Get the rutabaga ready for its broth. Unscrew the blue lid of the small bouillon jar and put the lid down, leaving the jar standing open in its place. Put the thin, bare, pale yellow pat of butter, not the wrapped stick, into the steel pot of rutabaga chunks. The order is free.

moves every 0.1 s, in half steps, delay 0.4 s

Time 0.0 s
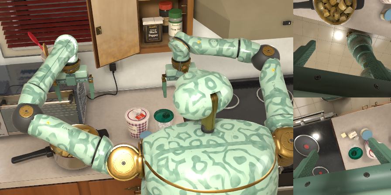C536 R523706534500600500400500491110e593658516 L425698522500600500600500509110e404667458

hold
R502502499 L500502500
R500510500e500506500 L500510500e500508500
R500520500e500514500 L500518500e500518500
R500528500e501524502 L500528500e500528500
R500536500e502532504 L500536500e498534501
R500544500e501538508 L502544499e498538501
R500552500e502542510 L502552499e497540499
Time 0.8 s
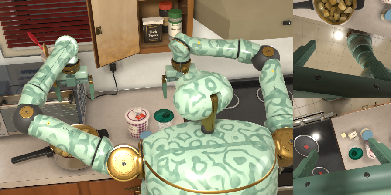C536 R523708534500600500400500491110e593658516 L425699522500600500600500508110e404668458

R502550499e502542510 L500550500e497540499
R502544499e502540510 L500544500e500536500
R500536500e501538508 L500536500e501532502
R500538500e501538508 L502538499e501532502
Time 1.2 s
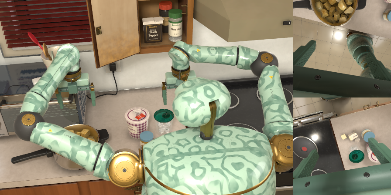C536 R523717534500600500400500491110e593665517 L425708523500600500600500509110e403675458

R502542499e502540510 L502542499e500534500
R500540500498500501500e502540510 L500540500498500501500e500532500
R500540500e500540511 L500540500e500532500
R500540500e500540511 L500540500e502532499
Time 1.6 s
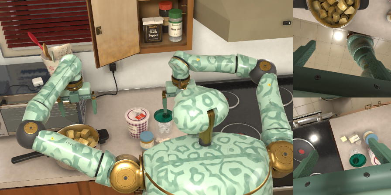C536 R523726535500600500400500491110e594674519 L425718523500600500600500509110e403683457

R502542499e501542513 L500542500e501534497
R502544499e501542513 L501546502e499538503
R500540500e501540513 L500548506497500499500e499540509
R499538498e499540513 L499550509496500500500e500542515
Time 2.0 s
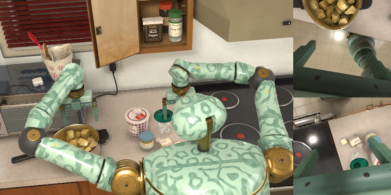C536 R523735535500600499400500491110e594682521 L425727523500600499600500509110e403690457

R499540498e501540513 L499552513496500500500e500542520
R502538499e501538513 L501552513496500500500e500542520
R502538499e501540513 L500554511496500500500e500544520
R502542499e500544515 L499558513496500500500e498548522
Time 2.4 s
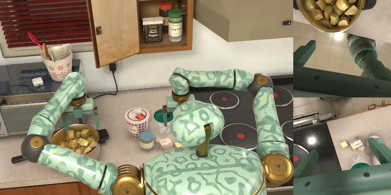C536 R523745535500600499400500491110e595691524 L425737524500600498600500509110e403698458

R499542498e500542515 L499558513495500498500e498548522
R499542498e500540515 L499556513495500498500e498546522
R499538498e500540515 L499554513496500500500e498544522
R501536497e499538513 L499552513496500500500e498542522
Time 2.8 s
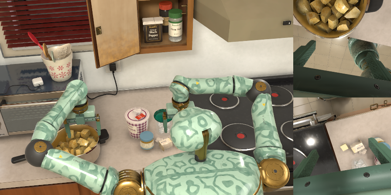C536 R523753535500600499400500491110e595700527 L425749527500600495600500509110e403707462

R502536499e499538513 L499552513494500500500e498544522
R502536499e499538513 L498552512494500500500e498544522
R501530497e499534513 L500546511496500500500e499542518
R500522496502500499500e499528509 L500534506e499534513
